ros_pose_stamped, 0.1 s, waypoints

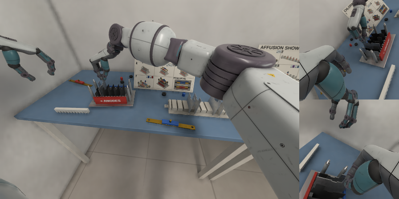R 648 483 136, -7 12 -99, -14 98 13, 0, tips 21 51 152, 25 65 155, 9 56 79. L 470 661 206, 0 0 -100, -97 26 0, 50, tips 22 -23 153, 30 -93 154, 6 -93 154. Camera 257 31 417, 71 28 -65, 37 -93 0
right_pose: {position: {x: 0.6481, y: 0.4825, z: 0.1359}, orientation: {x: 0.072, y: -0.995, z: -0.063, w: 0.031}}
right_gripper: {position: 0.0000}
right_thumb: {thumb_x: 0.0215, thumb_y: 0.0507, thumb_z: 0.1523}
right_index: {index_x: 0.0254, index_y: 0.0654, index_z: 0.1547}
right_middle: {middle_x: 0.0089, middle_y: 0.0559, middle_z: 0.0787}
left_pose: {position: {x: 0.4701, y: 0.6612, z: 0.2057}, orientation: {x: -0.608, y: 0.794, z: -0.001, w: 0.000}}
left_gripper: {position: 0.0501}
left_thumb: {thumb_x: 0.0217, thumb_y: -0.0227, thumb_z: 0.1531}
left_index: {index_x: 0.0296, index_y: -0.0928, index_z: 0.1544}
left_middle: {middle_x: 0.0060, middle_y: -0.0935, middle_z: 0.1543}

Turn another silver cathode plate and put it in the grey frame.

right_pose: {position: {x: 0.6486, y: 0.4820, z: 0.1287}, orientation: {x: 0.072, y: -0.995, z: -0.063, w: 0.031}}
right_thumb: {thumb_x: 0.0305, thumb_y: 0.0807, thumb_z: 0.1383}
right_index: {index_x: 0.0314, index_y: 0.0336, index_z: 0.1387}
right_middle: {middle_x: 0.0089, middle_y: 0.0559, middle_z: 0.0786}
left_pose: {position: {x: 0.4697, y: 0.6612, z: 0.2057}, orientation: {x: -0.613, y: 0.790, z: 0.002, w: 0.001}}
left_gripper: {position: 0.0508}
left_thumb: {thumb_x: 0.0217, thumb_y: -0.0225, thumb_z: 0.1534}
left_index: {index_x: 0.0296, index_y: -0.0922, index_z: 0.1548}
left_middle: {middle_x: 0.0059, middle_y: -0.0934, middle_z: 0.1540}
